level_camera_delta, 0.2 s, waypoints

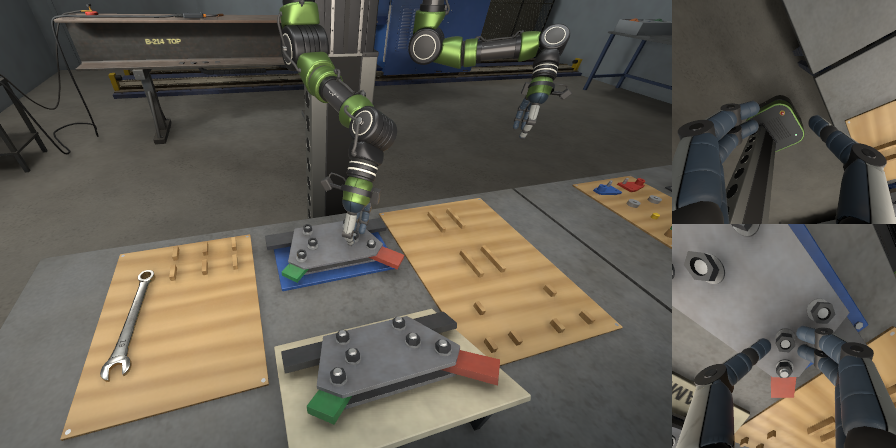R 60 480 554, 1 100 3, 37 -3 93, 28, tips 0 -23 145, 12 22 147, -12 22 147. L 592 373 946, 0 100 1, -30 0 -95, 55, tips 0 37 146, 12 -35 146, -12 -36 146. Base. Camera 537, 2 63 77, 100 -4 0

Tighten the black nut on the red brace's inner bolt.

R500500500500500500501t500500500i500500500m500500500 L500500500500500500501i500500500m500500500 B500500500
